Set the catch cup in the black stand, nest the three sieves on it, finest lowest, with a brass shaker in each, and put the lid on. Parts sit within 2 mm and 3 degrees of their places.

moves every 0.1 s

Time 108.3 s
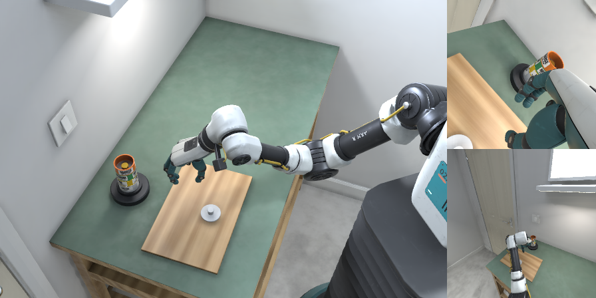C550 R483745431499600500400499505039t515521625i524575626m506575625r490540566l478539559e567742446

R547519472500505500500t501508498i500496499m500495499r500500499
R537527478500504499500t500503500i500496500m500496500r500500501
R524533485500503499500t500509498i500494499m500495499r500500499
R511530492500502499500t501520494i499487497m499489496r500500497l501500497
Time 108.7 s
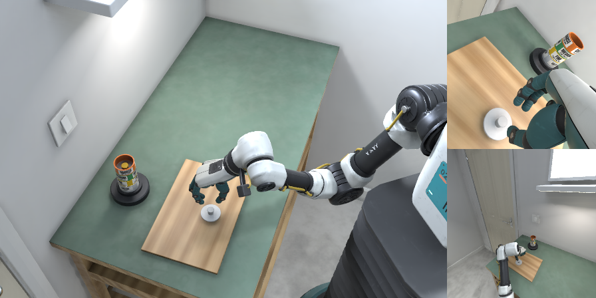C550 R496756423500600500401500511025t515528623i524568625m506569625r490540565l478539559e582752434

R503521497t500503499i500498499m500498499r500500499l501500500
R500510499500501500500t499492502i500504501m500503501r500500501
Rl500500502
R501499499
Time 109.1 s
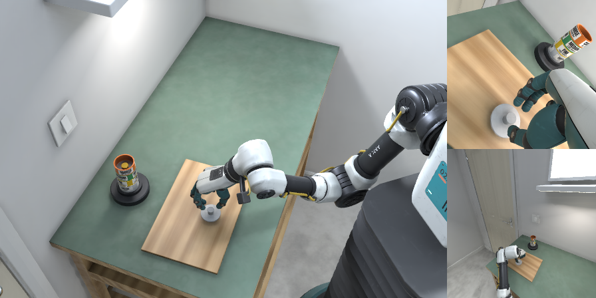C550 R496760423500600500401500512029t515526624i523569625m506569625r490540566l479539559e586754433

Rm500501501r500500501
hold
hold
hold
R500499499
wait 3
R500504499
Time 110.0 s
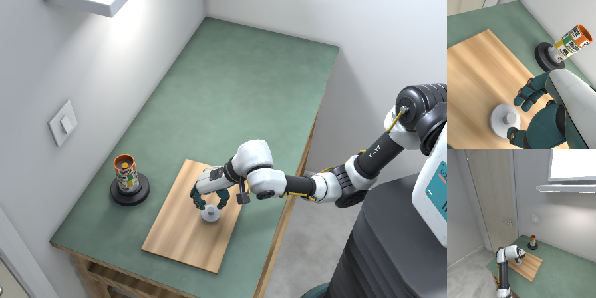C550 R495761423500600500401500512030t514524624i523569625m506570625r490540566l479539560e586753433

R499509498
R499512498
R500510498
hold
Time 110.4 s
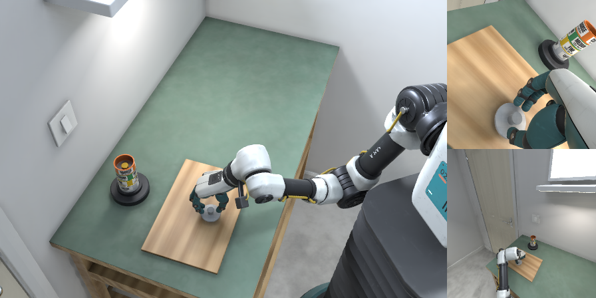C550 R495765423500600500401500512030t514524624i523569625m506570625r490540566l479539560e588754433

R501501499
hold
hold
hold
Rt501505500i500496500m500495500
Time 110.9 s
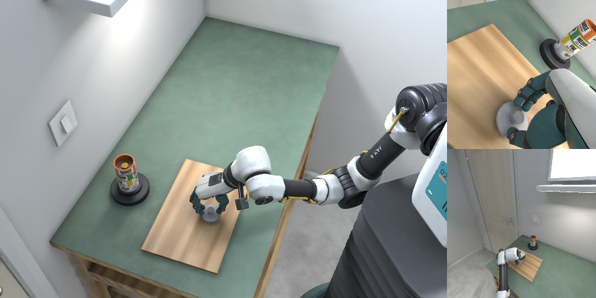C550 R495766422500600500401500512030t514524624i523569625m506570625r490540566l479539560e588754433

hold
Rt500505500i500495500m500495500
Rt500504500i500495500m500495500
Rt500504500i500496500m500495500
